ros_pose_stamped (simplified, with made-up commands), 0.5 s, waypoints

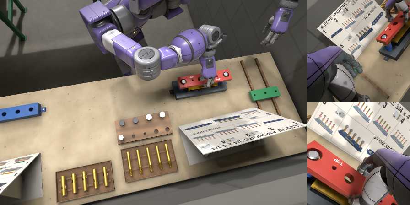R 494 114 114, 1 -2 -100, 93 -38 1, 44, tips 16 19 124, 23 77 126, 5 77 126, -10 43 56. L 505 439 208, 0 0 -100, -71 71 0, 50, tips 15 -14 124, 24 -79 125, 6 -79 125, -10 -40 66. Base. Camera 657 -340 920, -23 21 -95, 56 82 4
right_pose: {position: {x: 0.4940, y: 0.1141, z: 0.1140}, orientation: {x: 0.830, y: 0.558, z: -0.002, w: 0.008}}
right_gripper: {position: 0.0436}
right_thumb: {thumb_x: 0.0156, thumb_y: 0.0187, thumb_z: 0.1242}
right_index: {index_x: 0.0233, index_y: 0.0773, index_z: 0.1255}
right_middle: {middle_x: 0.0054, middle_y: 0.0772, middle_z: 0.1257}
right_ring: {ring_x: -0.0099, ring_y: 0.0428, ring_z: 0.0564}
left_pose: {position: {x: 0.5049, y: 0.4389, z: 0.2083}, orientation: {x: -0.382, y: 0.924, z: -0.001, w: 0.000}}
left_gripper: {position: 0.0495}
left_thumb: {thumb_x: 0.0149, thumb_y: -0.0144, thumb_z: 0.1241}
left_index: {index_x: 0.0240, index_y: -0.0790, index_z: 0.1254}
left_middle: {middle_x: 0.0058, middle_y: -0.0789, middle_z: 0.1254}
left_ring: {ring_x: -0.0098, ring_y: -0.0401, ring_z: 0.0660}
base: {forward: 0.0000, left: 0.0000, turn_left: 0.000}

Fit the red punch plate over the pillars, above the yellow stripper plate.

right_pose: {position: {x: 0.4936, y: 0.1149, z: 0.1092}, orientation: {x: 0.830, y: 0.558, z: -0.002, w: 0.013}}
right_gripper: {position: 0.0284}
right_thumb: {thumb_x: 0.0185, thumb_y: 0.0522, thumb_z: 0.1141}
right_index: {index_x: 0.0217, index_y: 0.0596, index_z: 0.1220}
right_middle: {middle_x: 0.0048, middle_y: 0.0583, middle_z: 0.1197}
right_ring: {ring_x: -0.0099, ring_y: 0.0428, ring_z: 0.0563}
left_pose: {position: {x: 0.5048, y: 0.4389, z: 0.2082}, orientation: {x: -0.382, y: 0.924, z: -0.002, w: 0.002}}
left_gripper: {position: 0.0499}
left_thumb: {thumb_x: 0.0152, thumb_y: -0.0148, thumb_z: 0.1241}
left_index: {index_x: 0.0240, index_y: -0.0786, index_z: 0.1254}
left_middle: {middle_x: 0.0058, middle_y: -0.0791, middle_z: 0.1254}
left_ring: {ring_x: -0.0098, ring_y: -0.0401, ring_z: 0.0654}
base: {forward: -0.0003, left: -0.0005, turn_left: 0.000}
